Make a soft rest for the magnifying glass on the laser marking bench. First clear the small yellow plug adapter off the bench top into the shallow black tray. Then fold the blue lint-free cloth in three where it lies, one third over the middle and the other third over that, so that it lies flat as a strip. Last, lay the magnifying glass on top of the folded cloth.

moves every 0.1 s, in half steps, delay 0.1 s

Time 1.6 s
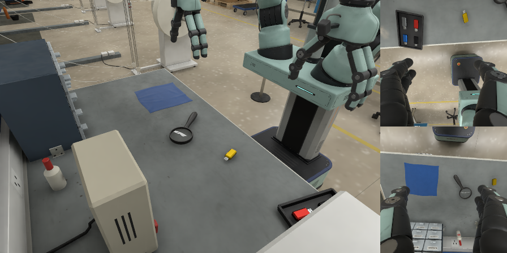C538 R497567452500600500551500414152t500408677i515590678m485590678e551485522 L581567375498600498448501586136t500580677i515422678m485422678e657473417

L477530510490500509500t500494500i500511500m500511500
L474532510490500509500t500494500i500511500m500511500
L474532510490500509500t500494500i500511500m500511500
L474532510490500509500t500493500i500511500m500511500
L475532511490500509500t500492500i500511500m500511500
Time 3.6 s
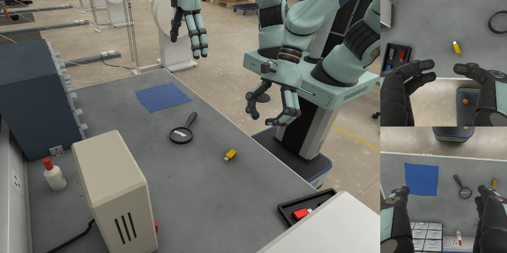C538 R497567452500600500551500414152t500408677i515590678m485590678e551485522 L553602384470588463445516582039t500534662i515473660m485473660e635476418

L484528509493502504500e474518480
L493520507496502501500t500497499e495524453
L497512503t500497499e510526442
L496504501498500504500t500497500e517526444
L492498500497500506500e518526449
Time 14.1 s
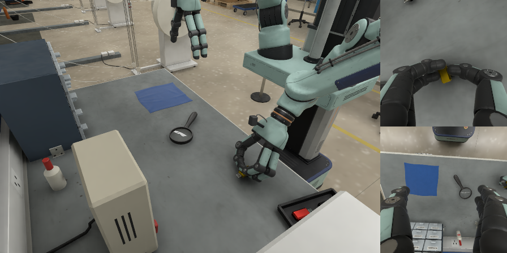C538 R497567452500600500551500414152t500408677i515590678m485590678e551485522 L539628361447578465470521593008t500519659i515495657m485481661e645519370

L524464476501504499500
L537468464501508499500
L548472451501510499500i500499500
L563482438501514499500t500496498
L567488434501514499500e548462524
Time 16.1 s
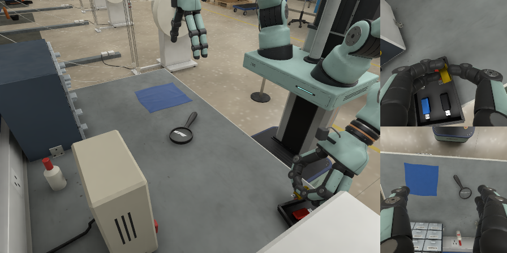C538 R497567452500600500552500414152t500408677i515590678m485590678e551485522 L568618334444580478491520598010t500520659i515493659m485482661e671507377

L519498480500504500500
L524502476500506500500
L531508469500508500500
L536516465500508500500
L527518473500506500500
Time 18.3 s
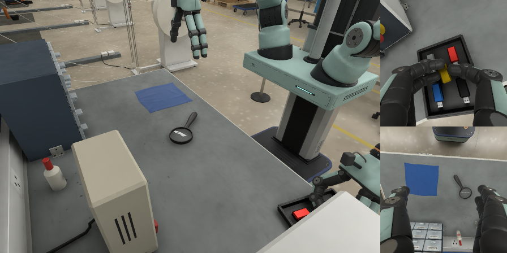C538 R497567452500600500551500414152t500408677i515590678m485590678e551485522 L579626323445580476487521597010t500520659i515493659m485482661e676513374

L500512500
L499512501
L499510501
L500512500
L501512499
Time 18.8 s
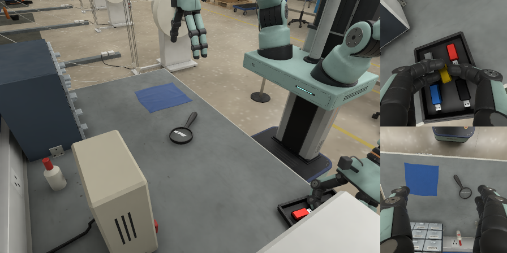C538 R497567452500600500551500414152t500408677i515590678m485590678e551485522 L579629323445580476488521597010t500520659i515493659m485482661e674514373

L500498500m500507496
Lt500496498i500501499m500508496
L500498500
hold
hold
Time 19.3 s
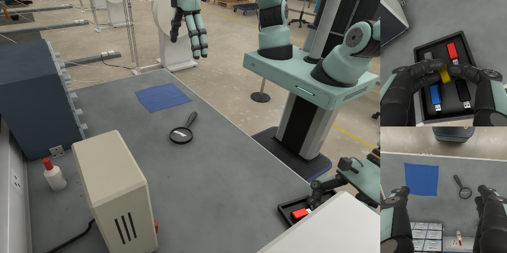C538 R497567452500600500551500414152t500408677i515590678m485590678e551485522 L579629323445580476488521597010t500520659i515493658m485482660e674514373

hold
L500500500t500498499i500499501m500507497
hold
hold
Lt500497499
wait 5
R497502503500502500500t500502500i500498500m500498500 Lt500498499m500505498
R496504504500504500500t500505500i500495500m500495500 Lt500499500m500501499
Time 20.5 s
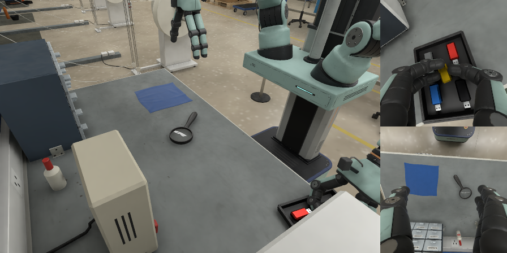C538 R497567452500600500551500414152t500408677i515590678m485590678e551485522 L579629323445580476488521597010t500520659i515493659m485482660e674514373

R490508507500508500500t500508500i500492500m500492500 L501498501t500501500m500499500
R487512509500512500500t500510500i500490500m500490500 L501496501i500499500
R484516512500514500500t500510500i500489500m500489500 L500494500500498500500t500502500i500498500m500499500
R480518513500518500500t500509500i500489500m500489500 L500494500t500502500m500499500
R474522516500520500500t500507499i500490499m500490499 L499490501t500504500i500496500m500496500
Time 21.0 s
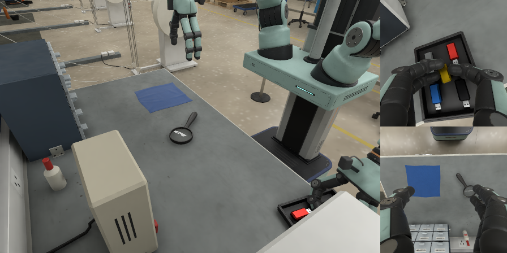C538 R494570454500600500543500410133t500421677i515576679m485576679e550486522 L579629323445580475487521597013t500521659i515492659m485480661e674514373

R472524517500522500500t500506499i500490499m500490499 L500486503t500506499i500490500m500494499
R472526517500524500500t500506500i500489500m500489500 L501476504500502500500t500503499i500487501m500496499
R472526517499524501500t500507500i500489500m500489500 L501468507500504497500t500500499i500489501
R474526518499524501500t500508500i500489500m500489500 L492458515503508489500i500493501m500501500
R472524520500524500500t500509500i500488500m500488500 L482450527504512480500
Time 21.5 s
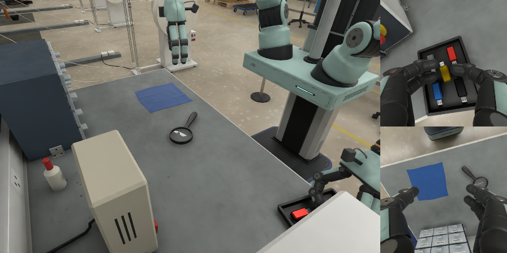C538 R486578459500600500521500402103t500433677i515559678m485559678e546488522 L579622325447582478490520597026t500525658i515478660m485476660e677511375

R474524518500522500500t500509500i500488500m500488500 L473448538506520471500
R474522516500520500500t500509500i500488495m500488495 L465450545506526465500e441474510
R475522514500520500500t500509500i500488490m500488490 L458454554506534459500
R474524516500522500500t500509500i500489486m500489486 L450456564503540459500
R472526517500524500500t500509500i500490487m500490487 L447464570502548463500
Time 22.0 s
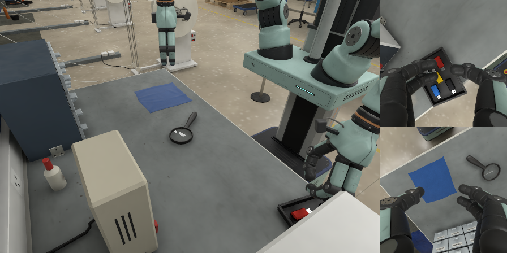C538 R480583463500600500503500400074t500445677i515541671m485541671e543491521 L571610336468594491517515597025t500525658i515477660m485477660e667506377

R474524518500524500500t500510494i500490491m500490491 L444472572500554470500
R474524518499524501500t500510490i500490496m500490496 L442482576497560476500e426512499
R472526517499524501500t500511485i500490499m500490499 L441488581495566483500
R472526517500522500500t500510487i500494500m500494500 L441490581496568487500
R472524517500522500500t500510491i500494499m500494499 L442490579496566487500
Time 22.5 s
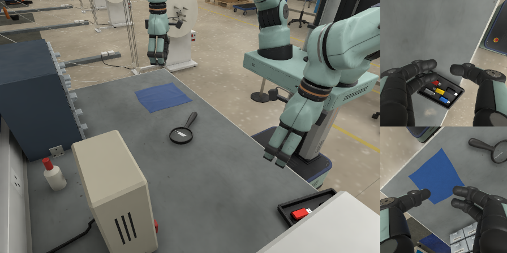C538 R472591468500600500479500402040t500463662i515525661m485525661e538495520 L555604358488599500571508570025t500525658i515477660m485477660e645507378

R472524517500524500500t500508496i500495499m500495499 L442492579495566488500
R474526518500524500500t500507499 L441492581496566490500e431514511
R472526520500524500500t500506500i500498500m500498500 L439494582498566491500e430518512
R472524517500524500500t500506500 L437496579496566493500e427518518
R472526517500524500500t500505500 L434500579496566496500
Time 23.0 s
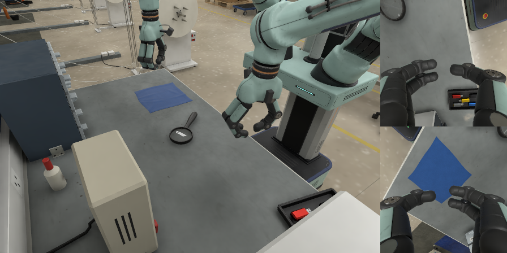C538 R464597472501600500458500409025t500474658i515521660m485521660e534500519 L539603379498600501599502516025t500525658i515477660m485477660e626511381

R471526518500524503500t500499500 L431504579497564497500
R471524518500524503500t500501499i500497499m500497499 L428508578499562499500
R474524516500524500500t500501500i500499500m500499500 L425508578500562500500
R472526517500522500500t500503500 L427508577500562500500e425532533
R472526517500522500500t500505499i500498499m500498499 L425510576500564500500
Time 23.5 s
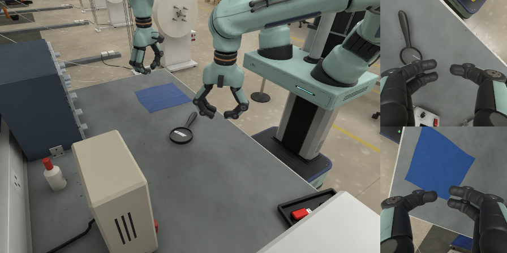C538 R457603476500600500441500419021t500476658i515519660m485519660e530504519 L521604397500600500593500464025t500525658i515477660m485477660e610515388

R474526518500524500500t500501500i500501500m500501500 L424512577500564503500
R472524517500524500500 L423512575500562506500
R472526520500524500500t500499501i500502501m500502501 L423512573500562508500
R472524517499524501500 L421516568501564510500e443540541
R474526516499522501500 L420520564502564514500
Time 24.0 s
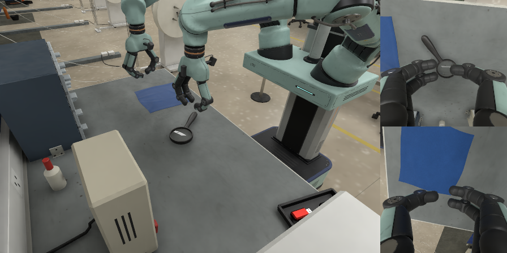C538 R449611481500600500423500436020t500478658i515520660m485520660e525513518 L499608418497600501553503416025t500525658i515477660m485477660e587526401

R474524516500522500500 L418522558503564519500
R475526514500520500500 L416522557505564523500
R477524510501516501500 L415524555505564523500
R481526506501512501500 L417524554506562522500
R483526502500508500500 L419526554506560522500
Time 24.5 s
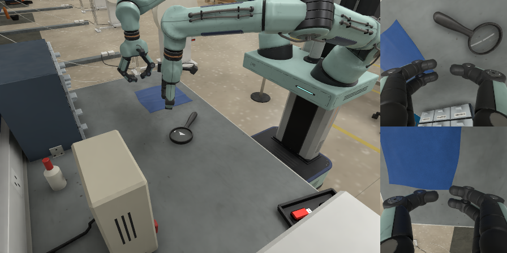C538 R443617484500600500414500448020t500478659i515520660m485520660e521519518 L479613432485598510502510401025t500525658i515477660m485477660e578535409

R486524499500506500500 L427526550505552520500
R489522497 L435528551505542517500
R492518497 L448526544504528513500
R492514497 L466524536501514507500
R494510497 L477518526501506504500
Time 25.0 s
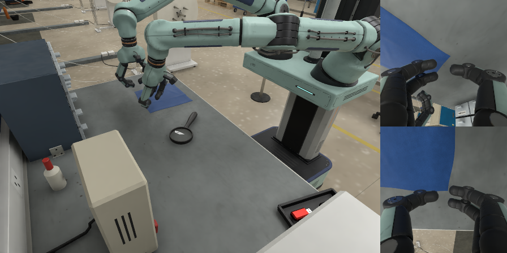C538 R440623484500600501413501451020t500478659i515520660m485520660e518526516 L462620445478595521463512408025t500525658i515477660m485477660e566550426

R497508497 L486512518
L493506507
hold
hold
hold
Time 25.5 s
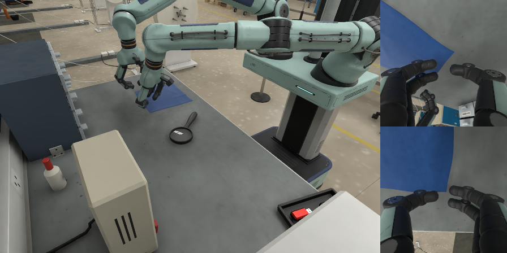C538 R439624483500600500413500451020t500478659i515520660m485520660e517528516 L459623448477595522462512408025t500525658i515477660m485477660e564554432

R500500500 L500500500t500499500
R500504497 L501504499499500501500
R503510494 L503510497t500497499i500502499m500502499
R503518492499500501500 L505518493499502501500t500499500i500501500m500501500
R505524490 L505526490499502499500
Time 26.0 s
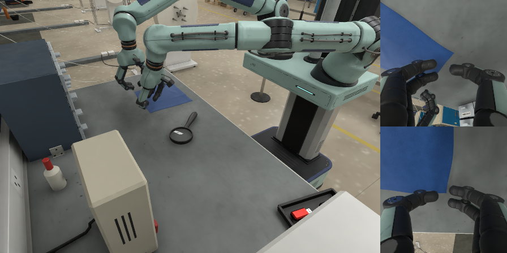C538 R440626483500600500413500451020t500478659i515520660m485520660e517528516 L459624448476595521462511408023t500523658i515478660m485477660e564554430

R505526490 L505528490499502499500t500497499i500502499m500503499
R503526492 L503526494499502499500t500494497i500505498m500505498e499522499
R502522496 L502522496t500494497i500505498m500505498
R501516499 L501518499t500502501i500499501m500499501
R500510500 L500512500t500504503i500498502m500498502
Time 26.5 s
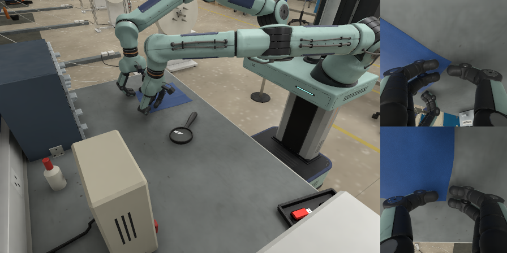C538 R440632481500600500413500451020t500478659i515520660m485520660e517531514 L460631446478595520460510409013t500518656i515482658m485482658e564558429

R501508501 L501508501
L500504500
hold
Li500498502
hold
Li500497502
Rt500503501i500497500m500497500 L501504501t500496500i500502501m500504500
R504506502t500505501i500495500m500495500 L501508504t500495500i500504501m500505500
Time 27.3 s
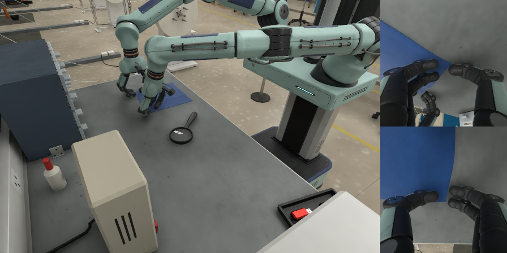C538 R441633481499600500413499451020t500478658i515521660m485521660e517531514 L461632446478595520460510409019t500522659i515481659m485480660e564559429

R506508503t500501501 L501508504t500495500m500505500
R506508503t500499500i500495500m500495500 L501508504t500496500i500504501m500505500
R504506502i500495500m500495500 L501508504t500497500i500503502m500505500
R506508503i500495500m500495500 L501508504t500497500i500503502m500505500
R507508505t500498501i500495500m500495500 L501508504t500497500i500497502m500505500
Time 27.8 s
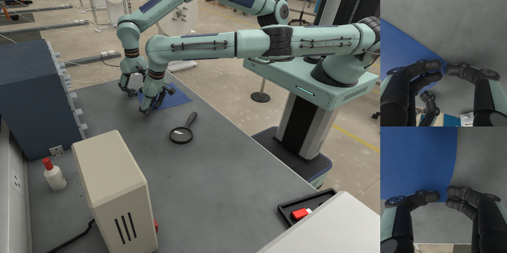C538 R441633481499600500413499451012t500480658i515515660m485515660e517530515 L461632448478595520460510409007t500516659i515486658m485486660e565558428

R510508505i500495500m500495500 L501508504t500496500m500505500
R510508505i500495500m500495500 L501506504t500496500m500505500
R510510505i500495500m500495500 L503506506t500496500m500505500
Ri500495500m500495500 L504508507t500496500m500505500
Ri500495500 Lt500496500
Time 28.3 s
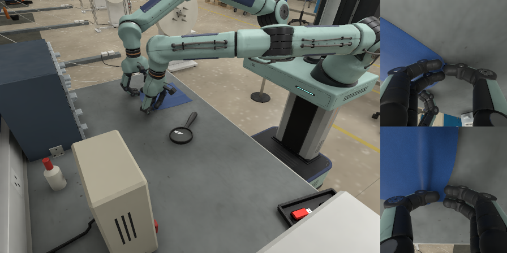C538 R443633482499600499413499451007t500480657i515509660m485509660e518528515 L461632448478595520460510409000t500511658i515488657m485493660e565558428

R506508503i500495500m500495500 Lt500496500
Ri500495500 Lt500496500
R506510503t500505500i500498499m500498499 L501508504t500501500i500497503
Rt500512496i500492496m500493496 Lt500495496i500502501m500508496
Rt500518491i500487492m500489492 Lt500488492i500508498m500513492
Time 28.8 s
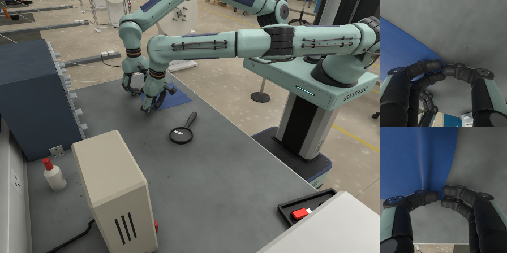C538 R443633482499600499413499451002t500481658i515506660m485504659e518527515 L462632449478595520460510409000t500508659i515488657m485495661e565558427

Rt500517490i500486491m500487492 L500508503t500483488i500510496m500516489
Rt500515492i500488493 L499508501i500509496
Ri500490496m500488494 Lt500485489i500509496
R499506501 Lm500509494
R499504501t500515492i500490495
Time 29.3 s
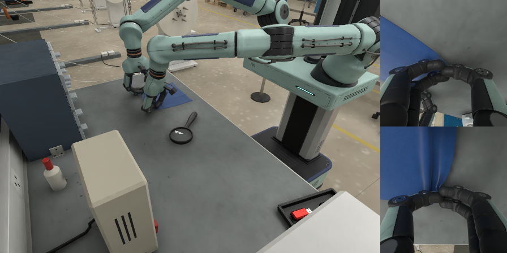C538 R443633482499600500413499451000t500488656i515500657m485501658e518527515 L462633449478595520460510409000t500504656i515490656m485502657e565558428

R501502501i500490494 L499502501
R501496501499500501500t500516491i500489494m500487492 L501496501498500504500
R506484503497500506500t500516490 L506484503497500508500
R510472505495500510500 L510474505497500508500
R514464506495500510500 L514470506497500508500
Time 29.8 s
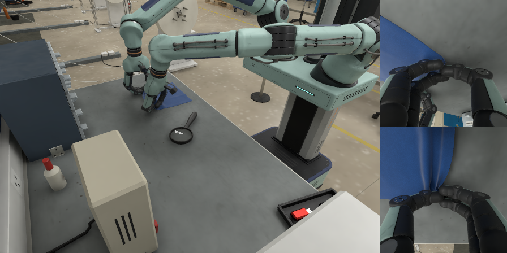C538 R444631483497600498413496451000t500489658i515499658m485501659e520521517 L462631450475595519460507409000t500504657i515490656m485502658e567554422

R514468509494500508500 L514474506495500510500
R512478508497500506500 L512480505
R510486505498500504500 L510486505498500504500
R506494503
hold
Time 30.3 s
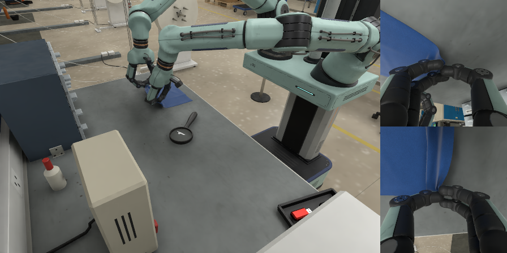C538 R447625484491599495413489452000t500489658i515499658m485502659e524512520 L465625451469594516460502408000t500504657i515490656m485502658e571547416

R500500500
hold
hold
R503500500
R504496502499500501500 L504496502499500501500
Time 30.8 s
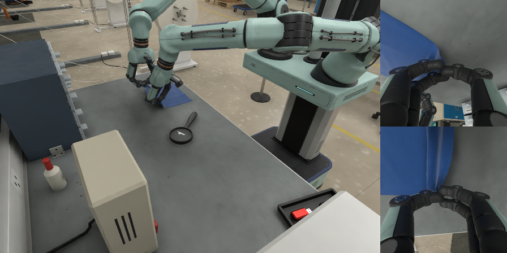C538 R447625484491599495413490452000t500489658i515499658m485502659e524512520 L465625451469594516460502409000t500504657i515490656m485502658e571547416

R510492505498500504500 L508492503497500503500
R519488509497500508500 L518486508497500506500
R528484513495500510500 L526484511495500507500
R532486517495500510500 L531486513494500508500
R533494519495500510500 L533490519494500511500
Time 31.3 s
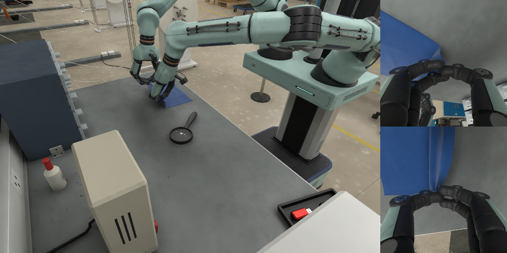C538 R452622487484598491414482452000t500489658i515499658m485502659e529503524 L470622454464593512460496408000t500504657i515490656m485502658e575541411

R536502519495500510500 L533500519494500511500e523474474
R536508519494500511500 L535506517495500510500e520482477
R533516519494500511500 L532514517495502510500e515484484
R529522517495500510500 L532520517495502510500e513488485
R525526513495500510500 L528524513495500510500
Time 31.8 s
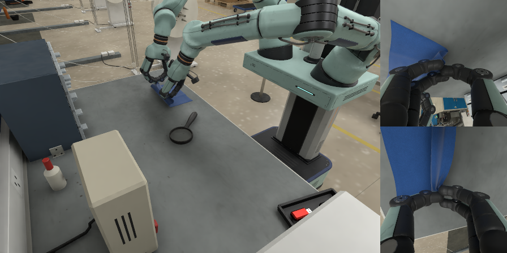C538 R460625492475596486416471453000t500489657i515499658m485502659e534495529 L478624458455589507460488409000t500504657i515490656m485502658e580535406

R521526511495500510500 L524526511495500510500
R514522509495500507500 L514520509495500507500
R508516506497500506500 L508514506497500506500
R504508502
hold
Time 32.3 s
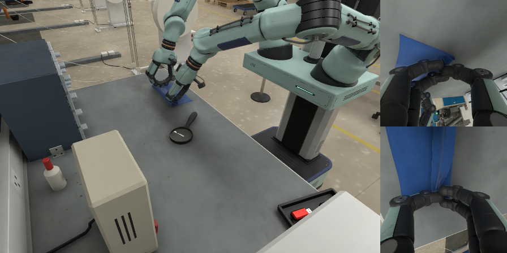C538 R463630494469594483418465455000t500489657i515499658m485502659e534495530 L481629460450586505461482410000t500504657i515490656m485502658e580535406

L501500499
hold
hold
R496496498 L496494498501500499500
R490488495500500497500 L490488495500500497500
R485478492503500494500 L485480492502500496500
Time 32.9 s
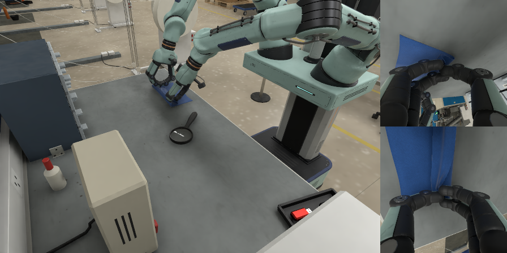C538 R463629493470594483418466454000t500489657i515499658m485502659e534495530 L481628460451587505461483409000t500504657i515490656m485502658e580534406

R479472489505500493500 L479474489503500494500
R475472485503500492500 L474472483505500490500
R470474484503500489500 L468474483506500489500
R463480483506500486500 L464480481506500486500
R460484480509500483500 L463488480508500485500
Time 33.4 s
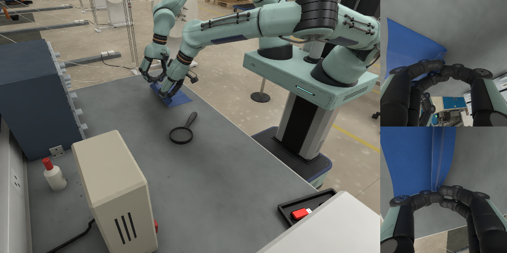C538 R457622490477596486416473454000t500489657i515499658m485502659e533496529 L475622456457590508460489409000t500504657i515490656m485502658e579535408

R460494480509498483500 L461496478509500483500i500510496
R461502481508498485500 L461504478508498485500
R464510481509500486500t500516489 L463510480506498486500
R467514481508500488500 L467512481508500488500
R475512485505500490500 L475512485506500492500
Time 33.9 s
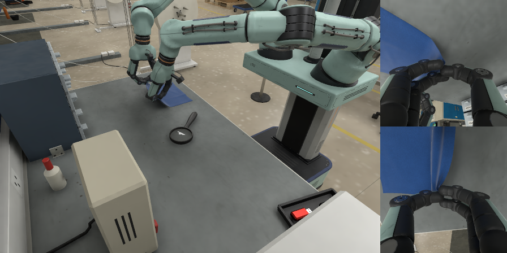C538 R447622485491599495413490451000t500489658i515499658m485501659e526509522 L465622451470594515460502408000t500504657i515490657m485502658e572544416

R482508492503500494500 L483508491503500494500
R492504497
R499500499500500500500i500493495
R501500499t500512491m500491494
Rm500494496
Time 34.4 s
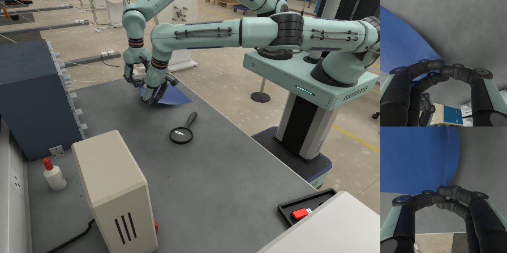C538 R444624483495600497413494451000t500493655i515497656m485495655e522517519 L462624449474595518460506409000t500504657i515490657m485502658e568549423

hold
hold
R500500500498500504500t500511492 L501500499499500501500
R501500501495500507500 L503502500495500507500
R507502505494500514500 L507502502494500514500e519486458
R510502505489500521500 L510502505491500519500
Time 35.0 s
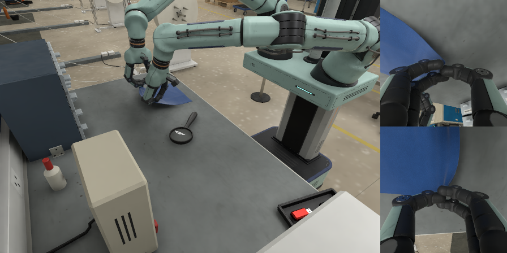C538 R444624483491599495413490451000t500493655i515497656m485496656e522516519 L462624449471594515460502408000t500504657i515490657m485502658e569548421

R514504506486500526500 L512502508489500524500
R514504509484502528500 L514504509487500525500
R514508509484502528500 L515508508487500525500
R515510508484500528500 L518508508486500526500
R519514509484500528500 L519512509487500525500e516472485
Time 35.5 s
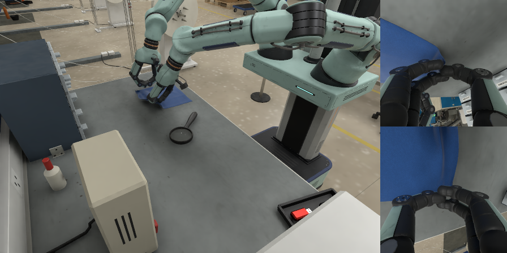C538 R447626484469593482418464455000t500493655i515497656m485496656e528503526 L465625451451587505461483409000t500504657i515490657m485502658e575541411

R519514512486500526500t500497502i500508503m500509503 L521512511488500522500e512478492
R515512508489500521500 L515512508491500517500
R510510505492500515500 L510506508494500514500
R506504503t500499500i500503501m500505502 L506504503
hold
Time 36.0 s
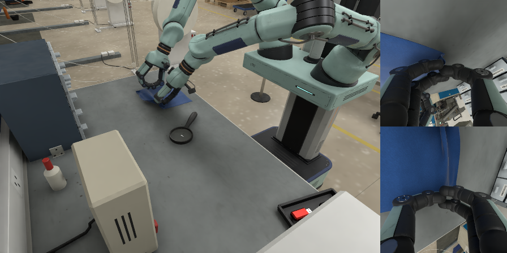C538 R450629486452584473427445460000t500494656i515500657m485499656e530499530 L469627453438578497465469412000t500504657i515490657m485502658e578535409

R500500500t500497500i500504501m500506502
Rt500495502i500505503m500507503
Rt500493502i500507503m500509503
Rt500491503i500508504m500510504
hold
Rt500491503i500508504
R499498499501500499500m500505502 L499500499501500499500
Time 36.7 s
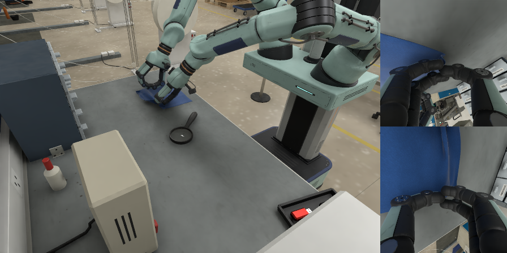C538 R451629487452584473427445460000t500489656i515506658m485505658e530499531 L469628453438578497465469411000t500504657i515490657m485502658e578535409

R499494499503500494500t500494501i500506501m500507501 L496500498503500494500
R494488497506500489500t500491502i500511501m500511501 L493498495506500489500
R489480494511500479500t500491501i500512500m500512500 L488496495508500482500
R485482489514498474500i500509500m500508500 L485496492511500476500
R479488486516498472500t500498500 L482498492513500475500
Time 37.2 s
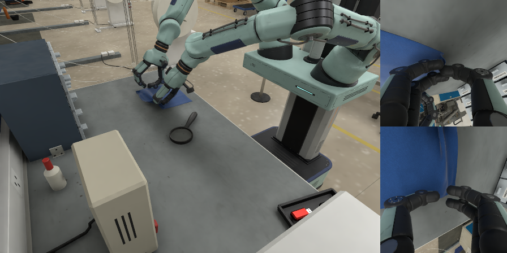C538 R449626486462590478421456457019t500478658i515519660m485519660e530500528 L467627452446584501463477410000t500504657i515490657m485502658e577537410

R478496485517500471500 L482500492515500475500
R478498485516500472500 L482502492514500477500
R480500483516500472500i500499500 L485504492514500477500
R480502483514500474500m500499500 L485506495512502478500
R481502485514500477500t500501500 L485508492511500479500
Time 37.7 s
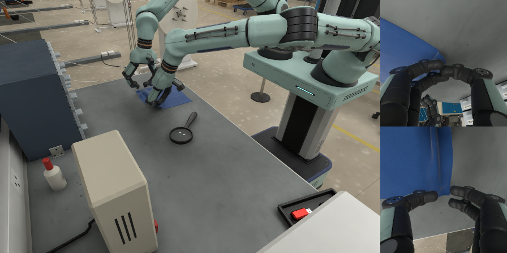C538 R445625482483598491415481452022t500477658i515522660m485522660e525510521 L464628450463592512460496408000t500504656i515490657m485502658e572545415

R484504488511500479500 L488510492508500482500
R489502491508500485500 L490506495506500486500
R493502493505500490500 L493504498505500490500
hold
L499500499500500500500
